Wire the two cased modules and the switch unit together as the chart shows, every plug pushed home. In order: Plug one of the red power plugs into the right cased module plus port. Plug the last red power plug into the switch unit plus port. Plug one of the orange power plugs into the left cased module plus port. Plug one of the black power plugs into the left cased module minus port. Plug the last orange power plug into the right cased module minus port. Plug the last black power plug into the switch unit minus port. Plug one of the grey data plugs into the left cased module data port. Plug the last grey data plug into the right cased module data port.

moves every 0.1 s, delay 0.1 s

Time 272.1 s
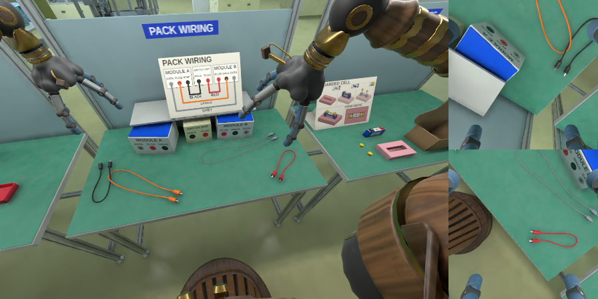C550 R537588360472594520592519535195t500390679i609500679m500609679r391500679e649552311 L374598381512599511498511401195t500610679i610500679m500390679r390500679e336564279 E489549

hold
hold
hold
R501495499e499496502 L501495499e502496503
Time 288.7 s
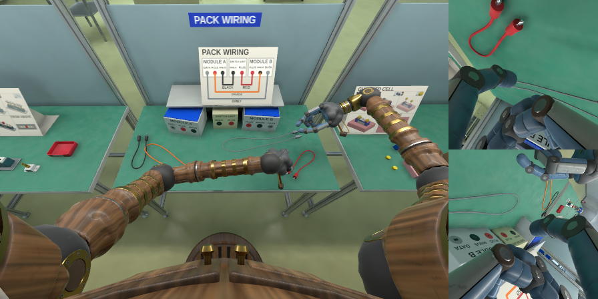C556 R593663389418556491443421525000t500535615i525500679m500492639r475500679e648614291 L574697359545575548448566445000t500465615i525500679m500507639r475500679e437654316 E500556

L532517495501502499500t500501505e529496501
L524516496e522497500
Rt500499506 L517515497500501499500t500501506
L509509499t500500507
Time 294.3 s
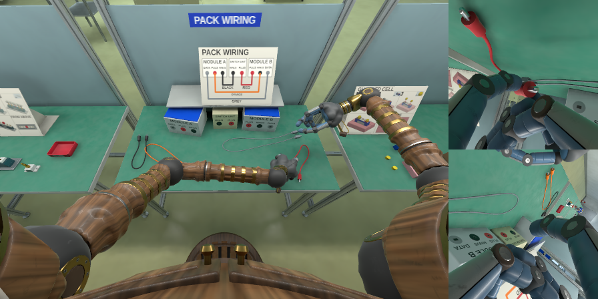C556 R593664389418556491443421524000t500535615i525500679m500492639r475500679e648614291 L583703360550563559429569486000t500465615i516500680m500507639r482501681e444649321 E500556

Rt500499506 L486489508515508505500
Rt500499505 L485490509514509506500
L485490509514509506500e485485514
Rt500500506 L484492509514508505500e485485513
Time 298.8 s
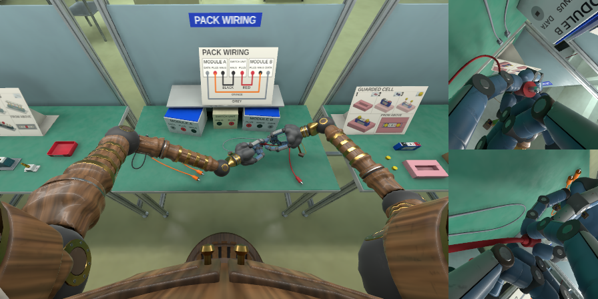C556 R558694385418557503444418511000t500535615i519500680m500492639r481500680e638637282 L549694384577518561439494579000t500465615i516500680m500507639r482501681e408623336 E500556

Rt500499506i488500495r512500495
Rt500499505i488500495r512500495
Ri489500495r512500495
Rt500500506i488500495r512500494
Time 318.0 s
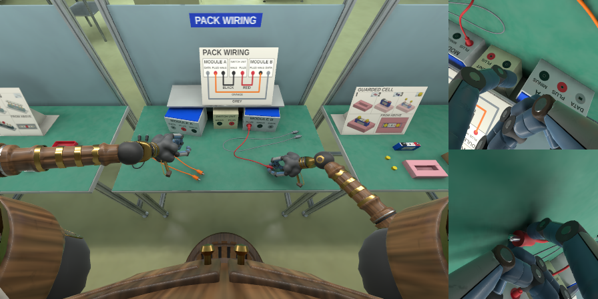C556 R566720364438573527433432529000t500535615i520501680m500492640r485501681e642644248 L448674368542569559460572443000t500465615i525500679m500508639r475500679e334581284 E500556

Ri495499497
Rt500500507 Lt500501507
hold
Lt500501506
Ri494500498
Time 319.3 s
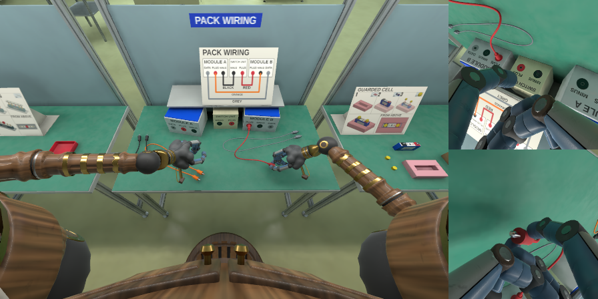C556 R566710363436576507432439541000t500535614i520500680m500492639r485496681e647635262 L471677363552562559447578465000t500465615i525500679m500508639r475500679e341596293 E500556

R501483499484497503500 L548506488511514502500e524526524
R502483498484497503500 L549506489511514502500e526524526
R502484498484497502500 L549506489510514502500e529522527
R502484498484496502500 L548506490510514502500t500500507e530518527
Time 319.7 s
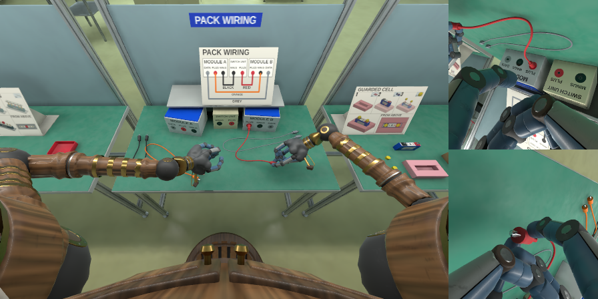C556 R567702362433573485432449553000t500535615i521499681m500492640r486495681e648629276 L493679358562554556439579491000t500465615i525500679m500508639r475500679e351608303 E500556

R502485497484496502500 L548507491510514501500e532517526
R503485496483496502500 L548507491510513501500e535515527
R504488494485497502500 L548507492510513502500e537513528
R505494493488498501500 L548508493510514502500e538510528
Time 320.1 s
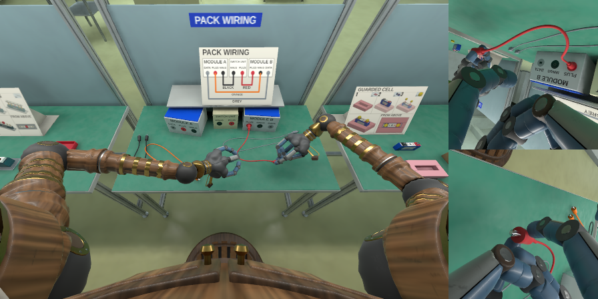C556 R568695359432563462430463561000t500535615i521499681m500492639r486495681e644623290 L518683353573548549438576519000t500465615i525500679m500508639r475500679e370618318 E500556

R504498493491498501500 L547508494510514502500t500501506
R502499496 L544508495509513502500
L539508497508511502500
L532507499507509501500
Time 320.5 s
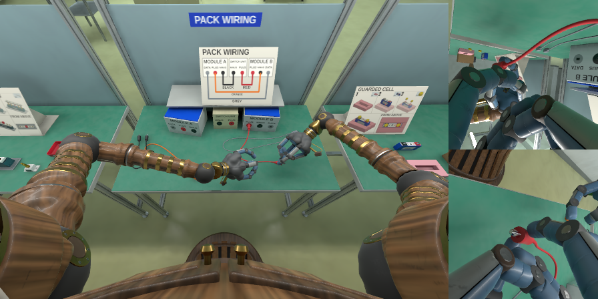C556 R570694357432557454430468564000t500535615i521500681m500492640r486495681e643623292 L539687351580544540441569542000t500465615i525500679m500508639r475500679e386621328 E500556

L525507501506507501500t500500507
L520506503504505501500
L513504503502503500500
L505502501
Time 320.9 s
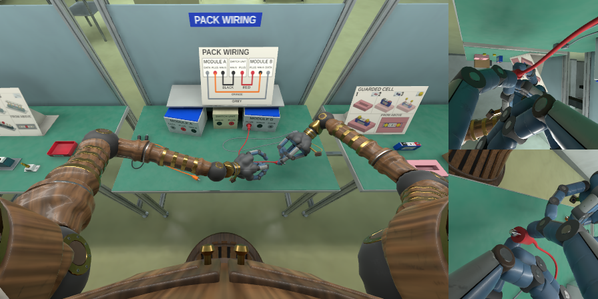C556 R570694357432558454430468563000t500535615i521500681m500492640r486495681e643623292 L550690351583542536445565552000t500465615i525500679m500508639r475500679e394622332 E500556

hold
Lt500501506
hold
hold
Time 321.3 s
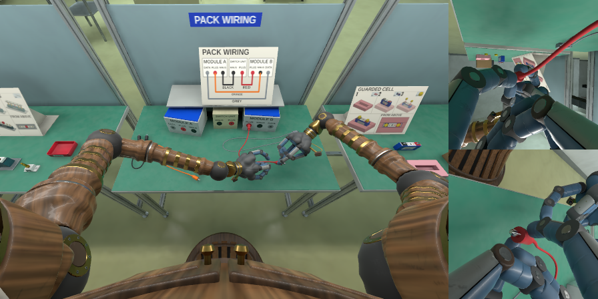C556 R570694357433558454430468563000t500535614i521500681m500492639r486495681e643623292 L551690352584542535445565553000t500465615i525500679m500507640r475500679e395623332 E500556

hold
R498499498 L498499500t500500507
hold
hold
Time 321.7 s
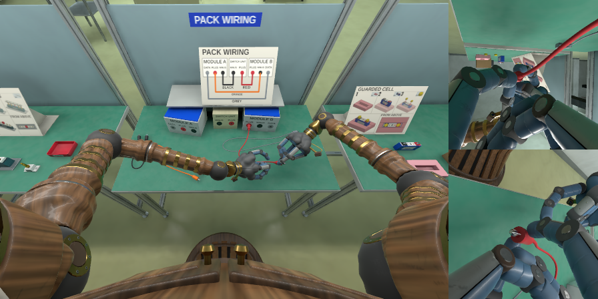C556 R569694357432558454430468563000t500535615i521500681m500492640r486495681e643623292 L551690352584542535445565553000t500465615i525500679m500508639r475500679e395623332 E500556

hold
L508503503501504498500
L516508507501508495500t500501506
L517509507501509495500
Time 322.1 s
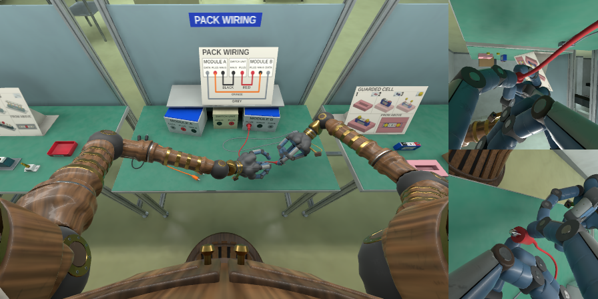C556 R569694357433558454430468563000t500535614i521500681m500492639r486495681e643623292 L554691353586540532449566556000t500465615i525500679m500507640r475500679e396624332 E500556

L515508505501507496500
L512506503500504498500
L509503501t500500507
L504501500
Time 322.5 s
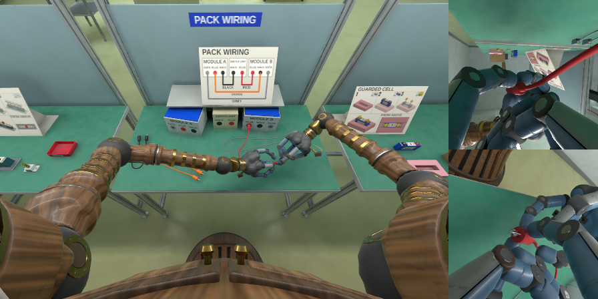C556 R569694357433558454430468563000t500535615i521500681m500492640r486495681e643623292 L561695356590536524457567560000t500465615i525500679m500508639r475500679e400631329 E500556

hold
Lt500501507
hold
Lt500501506i492500500r508500500
hold
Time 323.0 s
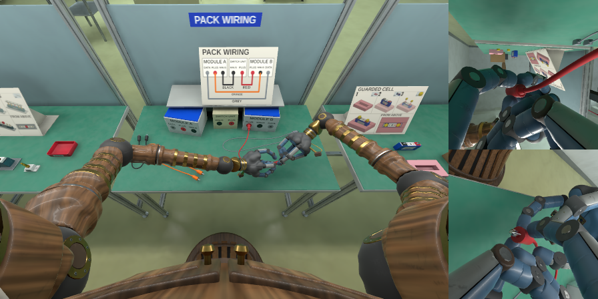C556 R569694357432558454430468563000t500535614i521500681m500492639r486495681e643623292 L561695356590536524457568560000t500465615i525500679m500508640r475500679e401631329 E500556

Li491500499r509500499
Li488500496r511500496
Lt500500507i487500495r512500495
Li487500495r512500495
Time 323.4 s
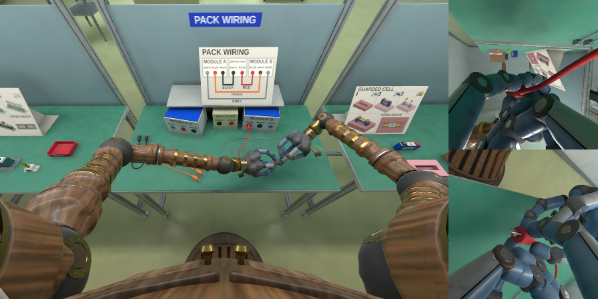C556 R569694357432558454430468563000t500535615i521500681m500492640r486495681e643623292 L561695356590536524457568560000t500465615i513500678m500508639r486500678e401631329 E500556

Li487500493r512500495
Li486500492r513500493
Lr513500493
Lt500501506
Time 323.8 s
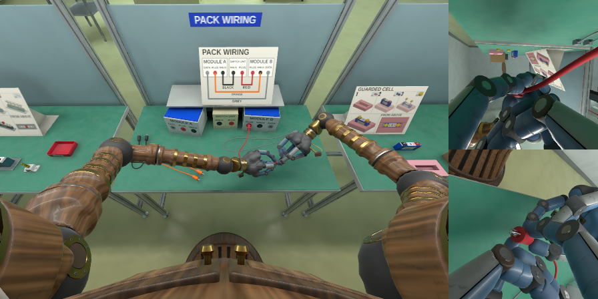C556 R569694357432558454430468563000t500535614i521500680m500492639r486495681e643623292 L561695356590536524457568560000t500465615i511500678m500507640r488500678e401631329 E500556

hold
hold
Rt500499506i508501500r492500501
hold
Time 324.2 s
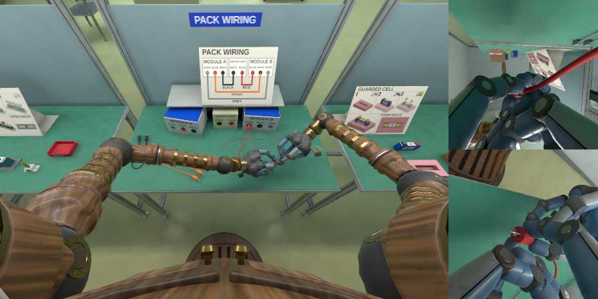C556 R569694357432558454430468563000t500535615i522500680m500492640r486495681e643623292 L561695356590536524457568560000t500465615i511500678m500508639r488500678e401631329 E500556

Ri508502500r492500501
Ri503500499r492502501
Rt500500507i498500499r493503500
Rr495504500
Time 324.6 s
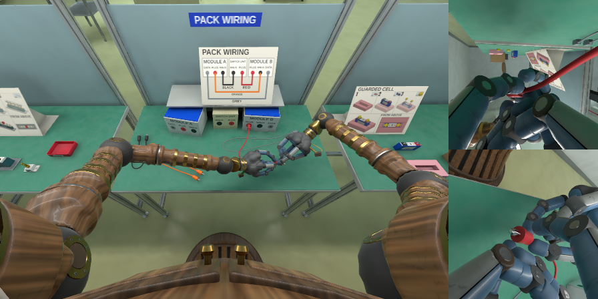C556 R569694357432558454430468563000t500535614i528501679m500492639r476496682e643623292 L561695356590536524457568560000t500466615i511500678m500508639r488500678e401631329 E500556

Ri497499499r498503498
Rr501502497
hold
Rt500499506r501501499
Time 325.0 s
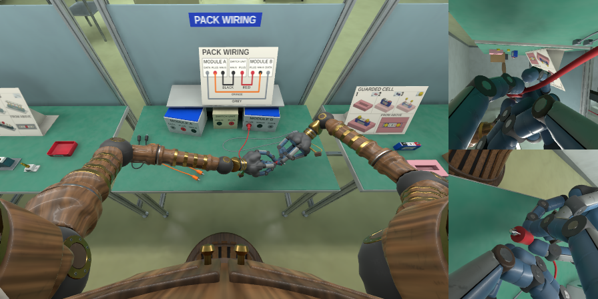C556 R569694357432558454430468563000t500535615i525500679m500492640r475500679e643623292 L561695356590536524457568560000t500465614i511500678m500508639r488500678e401631329 E500556

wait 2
R508491505
R518483511501501499500t500500507
R522481513506506497500
R521483510510510496500e518488479 L498499499500499499500
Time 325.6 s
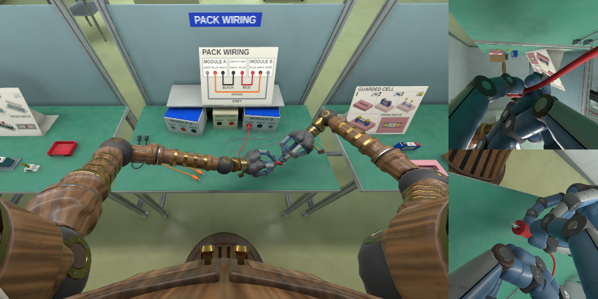C556 R575689361432559456430468564000t500535615i525500679m500492639r475500679e646620291 L561695356590536524457568560000t500466615i511500678m500508640r488500678e401631329 E500556

R518484507512512495500 L490496501498496499500
R514487505513513495500 L481494504496492498500e486501493
R513489505513513495500t500499506 L478495508494488498500e485505489
R514489505513513494500 L478496512493485497500e487511485
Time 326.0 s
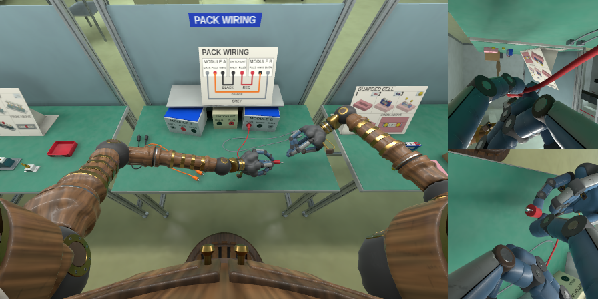C556 R582684365431569478439462569000t500535615i525500679m500492640r475500679e652617280 L557694357589535529455570555000t500465615i511500678m500508640r488500678e397632327 E500556

R514490505513514494500 L479496514492483497500e489512484
R514490504513514495500 L481496513492483497500e492513484
R514491504513513495500t500500507 L481496514493483497500
R514491504513513495500 L481497514493483497500
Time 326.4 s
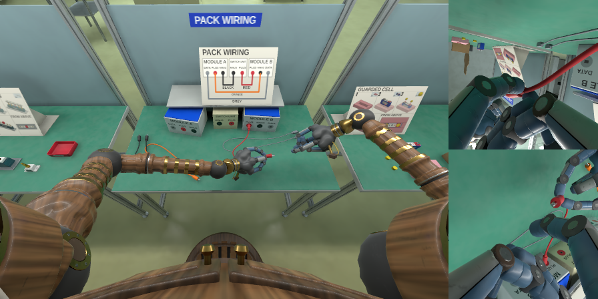C556 R590680369437577509451451572000t500535614i525500679m500492639r475500679e658616259 L547693365580536547446578531000t500466614i511500678m500508639r488500678e391638318 E500556

R514492504513513495500 L481497515492483497500
R514492504512513494500 L482497515492484497500
R514493504512513494500 L482498516492483497500
R514494504513513495500t500499506 L483498516492483497500e505512490
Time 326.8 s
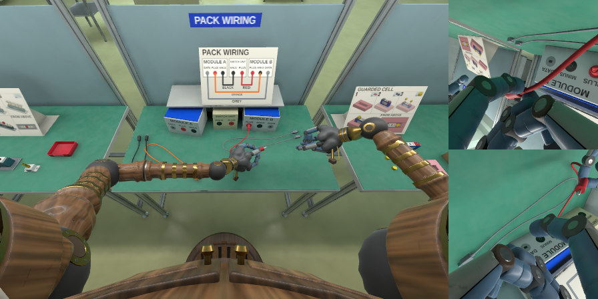C556 R596677373447578532459443571000t500535615i525500679m500492640r475500679e659618248 L539692372570539560445583511000t500465615i511500678m500508640r488500678e389643313 E500556

R515494504513513495500 L483497516492483497500e506511492
R516494503513513494500 L483497517493483498500
R516495503512511495500 L483498517493483498500
R515495503509509496500t500500507e491512483 L483499517492483497500
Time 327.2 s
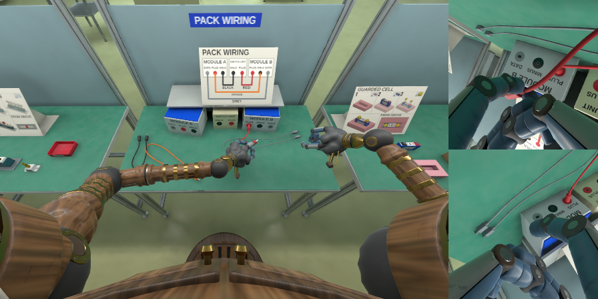C556 R604675376462573556468432566000t500535615i525500679m500492639r475500679e656623234 L531691380555545571449585486000t500465614i511500678m500508639r488500678e391648309 E500556

R509497502505505498500 L484499517492483497500
L484499518492483497500
L484499519492483497500e517510499
L485499519493484498500
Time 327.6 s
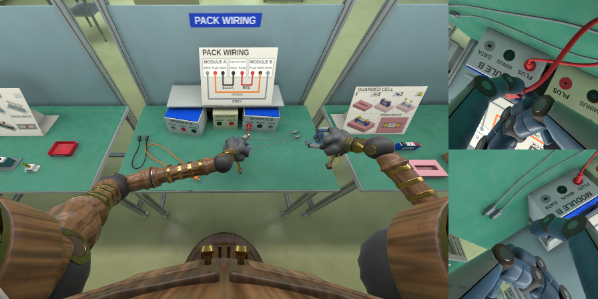C556 R609674377469569565471428563000t500535614i525500679m500492639r475500679e653627229 L524691389538552576459584464000t500466615i511500678m500508640r488500678e397654305 E500556

Rt500499506 L485499519493484498500
L485500519492483497500
L486500519492483497500
L487501520492483498500e524500510
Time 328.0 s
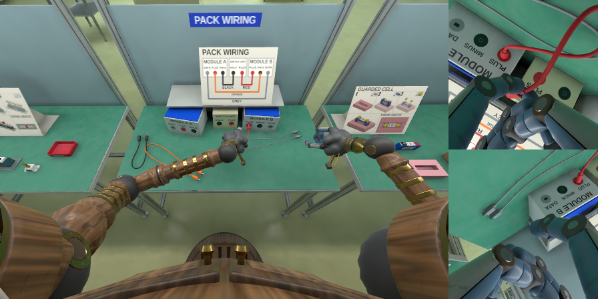C556 R609673377469569565471428563000t500535615i525500679m500492640r475500679e653627229 L517692398521560577474579445000t500465614i511500678m500508639r488500678e405657305 E500556

Rt500500507 L488502521493483498500e524496514
L490503521493484497500e524495515
L492504521494487498500e521494515
L494504519496491499500e517493514
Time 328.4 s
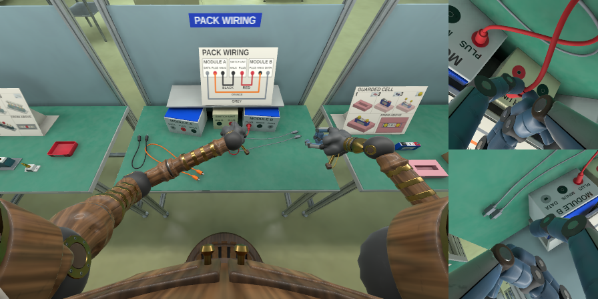C556 R608674377469569565471428563000t500535614i525500679m500492639r475500679e653627229 L511694408503570571495571430000t500466615i511500678m500508640r488500678e417656311 E500556

L497503510498495499500e510495509
Rt500499506
L498498499
hold
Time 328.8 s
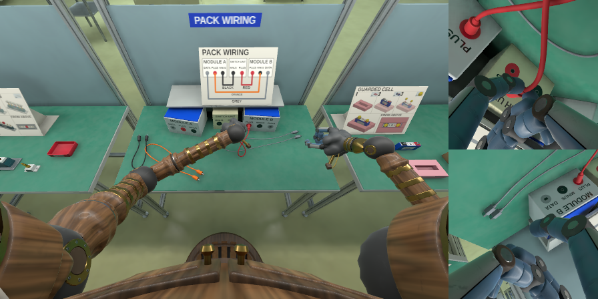C556 R608674377469569565471428563000t500535615i525500679m500492640r475500679e653627229 L510696412499572569501569428000t500465614i511500678m500508639r488500678e419655313 E500556

hold
Rt500500507 L499509501
L500518503499501500500
L500522506
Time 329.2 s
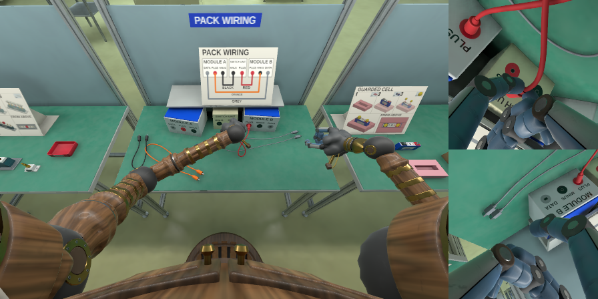C556 R608674377469569565471428563000t500535615i525500679m500492639r475500679e653627229 L510699413500572569501569428000t500466615i511500678m500508640r488500678e419655313 E500556

L499521509499501500500
L499518511
Rt500499506 L499512512499501499500e504494509
L499507511
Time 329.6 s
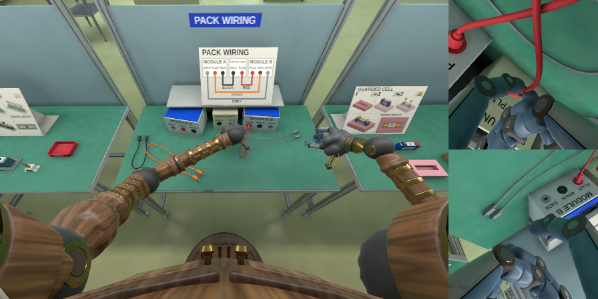C556 R608674377469569565471428563000t500535615i525500679m500492640r475500679e653627229 L510708418500573568500568427000t500465615i511500678m500508639r488500678e422655314 E500556

L499503510
hold
Rt500500507
L499499499
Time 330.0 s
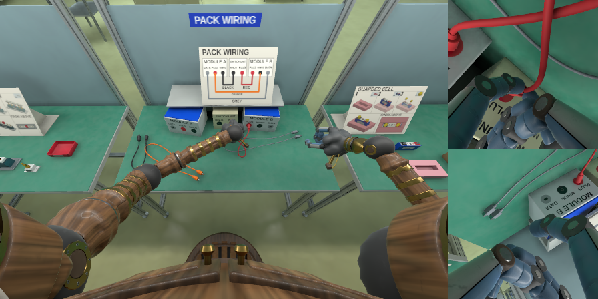C556 R608674377469569565471428563000t500535614i525500679m500492639r475500679e653627229 L510709421501574567500567426000t500465614i511500678m500508639r488500678e422653316 E500556

hold
L499499500
L498496502
Rt500499506 L498494505
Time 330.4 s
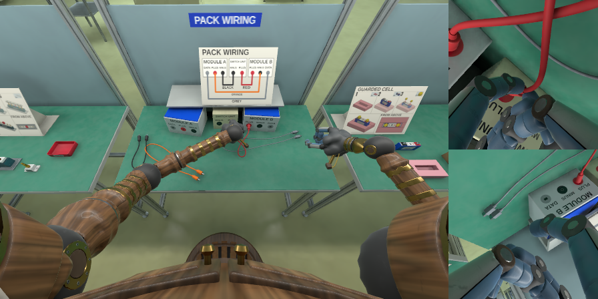C556 R608674377469569565471428563000t500535615i525500679m500492640r475500679e653627229 L510709422501574568500568426000t500465615i511500678m500508640r488500678e422653316 E500556

L498496506
L499498506
L499500504
Rt500500507 L499502503
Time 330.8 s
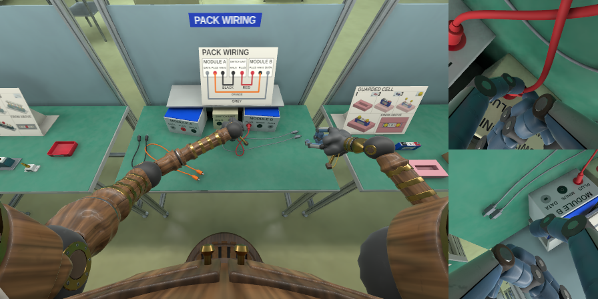C556 R608674377469569565471428563000t500535614i525500679m500492639r475500679e653627229 L510708425501574567500567426000t500465614i511501678m500508639r488501678e423652318 E500556

L499502502
L499501502
L498501502
L498500502
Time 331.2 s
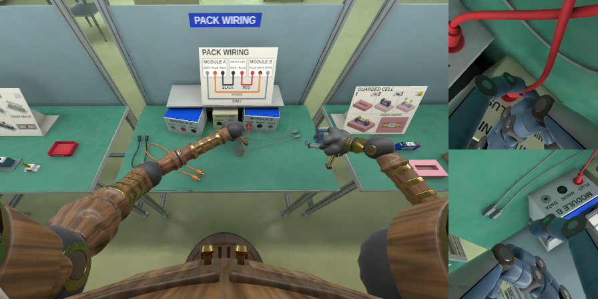C556 R608673377469569565471428563000t500535615i525500679m500492639r475500679e653627229 L510709426501574567500567426000t500465615i511502678m500508640r488502678e424652318 E500556

Rt500499506
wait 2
L498499505
Rt500500507 L498498509
L498498511
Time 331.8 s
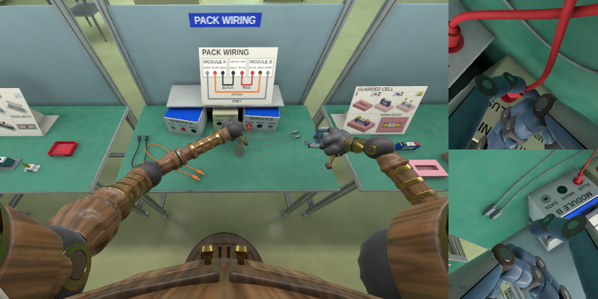C556 R608673377469569565471428563000t500535614i525500679m500492639r475500679e653627229 L510709426501574567500567426000t500465614i511503678m500508639r488503678e424652318 E500556

L498498510
L497497511
L496498512i487493492r512492493e503491509
Rt500499506 L496498513i487493492r512492493e503491509
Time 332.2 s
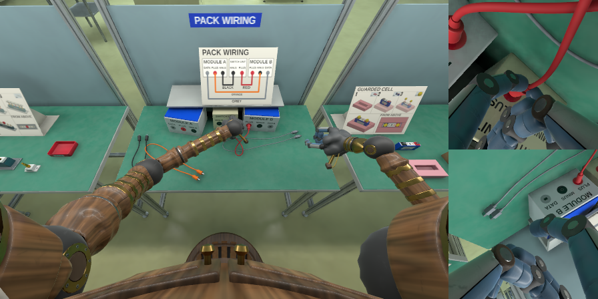C556 R608673378469569565471428563000t500535615i525500679m500492640r475500679e653627230 L510709429501574567500567426000t500465615i511507678m500508640r488508678e425650321 E500556

R499500500 L496498513t500500507
L496499511
hold
Rt500500507 L497500507
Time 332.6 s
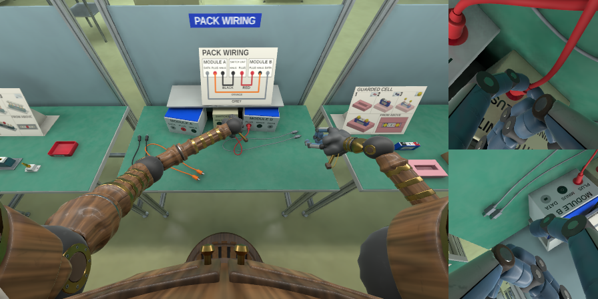C556 R608674378469569565471428563000t500535615i525500679m500492639r475500679e653627230 L510708431501574567499567426000t500465614i511509677m500508639r488509677e425649322 E500556

hold
L497500506
L498502501
L499503495
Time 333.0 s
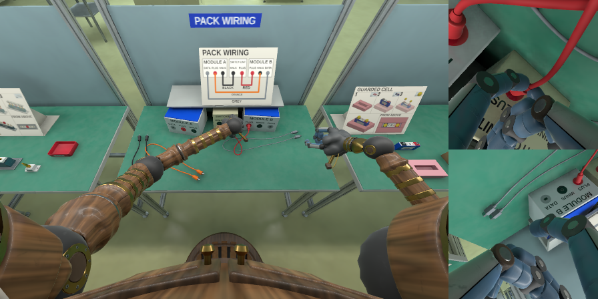C556 R608674378469569565471428563000t500535615i525500679m500492639r475500679e653627230 L510709431501574567500567426000t500465615i511508677m500508640r488509677e425649322 E500556

Rt500499506 L499503494
L499501496
L499500501i487500492r512499493
L499499504
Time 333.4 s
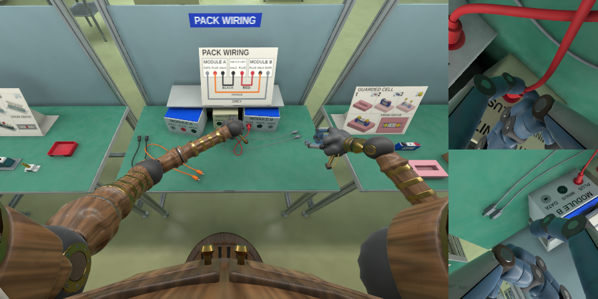C556 R608674377469569565471428563000t500535615i525500679m500492640r475500679e653627229 L510710428501574567500567426000t500465614i511501677m500508639r488501678e425650319 E500556

Rt500500507 L499499504
Li487498492
Lt500501506
hold
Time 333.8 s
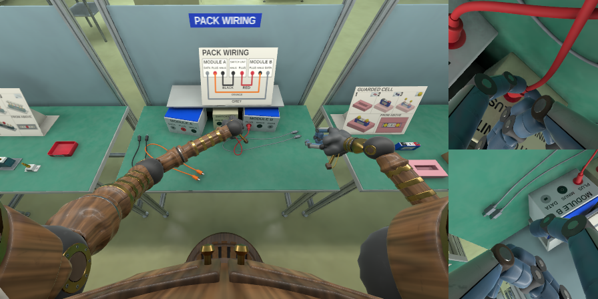C556 R609674377469569565471428563000t500535615i525500679m500492639r475500679e653627230 L510709430501574567500567426000t500465615i511503677m500508640r488504677e425650320 E500556

Li508500501r492500501
Rt500499506 L499500502
Lt500500507i508500501r492500501
Li508499500r492499500
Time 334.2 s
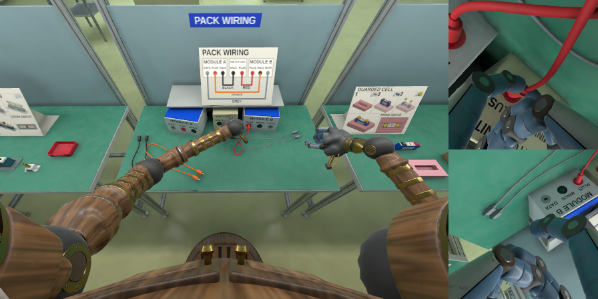C556 R608674377469569565471428563000t500535615i525500679m500492640r475500679e653627229 L510710430501574567500567426000t500465614i516504677m500508639r483504677e425650320 E500556

Li508499500r492499500
Rt500500507 Li508498500r493498500
Li505498501r497498501
Lt500501506i501498501r500497501
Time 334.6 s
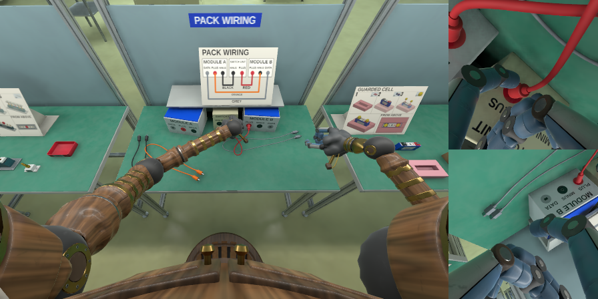C556 R608674377469569565471428563000t500535615i525500679m500492639r475500679e653627229 L510710430501574568500568426000t500465615i524502677m500508640r475503677e425650320 E500556

Li499499501r501498501
Li499499501
Rt500499506
Lt500500507
hold
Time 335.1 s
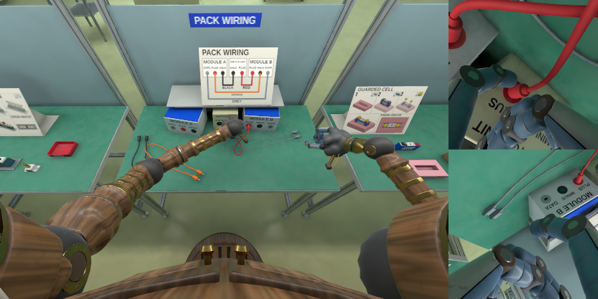C556 R608674377469569565471428563000t500535615i525500679m500492640r475500679e653627229 L510710430501574568500568426000t500465615i525500679m500508639r475500679e425650320 E500556

R497499499 L498497498
R486501497500499499500t500500507 L496488492
R473503495499497499500 L492479485500501500500
R461504493499495498500 L482476480499507497500t500501506e475513481
R453505492499495498500 L474477479497512494500e466519469
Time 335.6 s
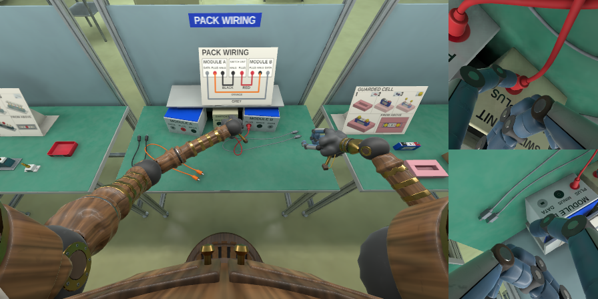C556 R602675376468570564469428563000t500535615i525500679m500492639r475500679e652628230 L508705427502574568499568426000t500465615i525500679m500507640r475500679e421651318 E500556

R448506492498494498500 L469479481497515493500e469521463
R447507492498494498500t500499506 L469483483497516492500e470516465
R448508492498494499500 L469487484497516492500t500501507
R448508492498493499500 L468488485497517492500
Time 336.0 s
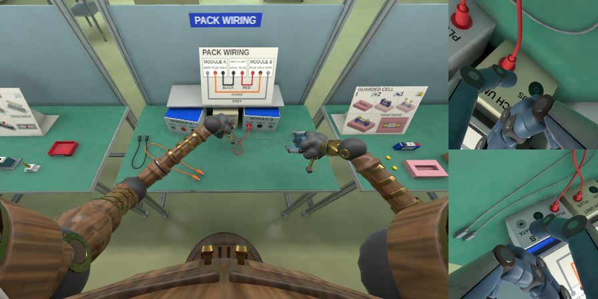C556 R581678373465572560461431561000t500535615i525500679m500492640r475500679e650634236 L498696418523575562490565425000t500465614i525500679m500508639r475500679e408660303 E500556

R447508492498493498500 L467489485496517491500t500500507
R448508492498494498500t500500507 L466490485496517491500m500508488
R447508491498494498500 L465491485496517491500
R448507491498494498500 L464492486496517491500t500501506e465484493
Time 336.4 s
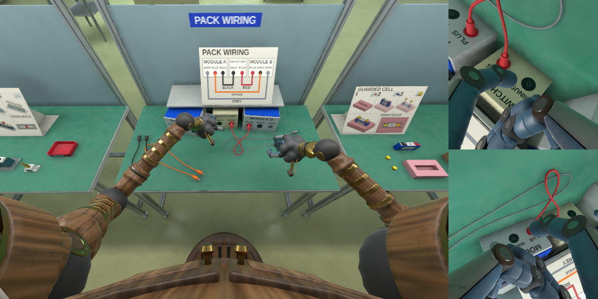C556 R558682370461575554454434559000t500535615i525500679m500492639r475500679e645640246 L485691411546573550479564426000t500465615i525500679m500508640r475500679e392659293 E500556

R448508492498494499500 L464493487496517492500
R448509492498493499500 L464494487496518492500
R448509492499493498500t500499506 L465495487496518491500
R448509491499494498500 L465494488496517491500t500500507
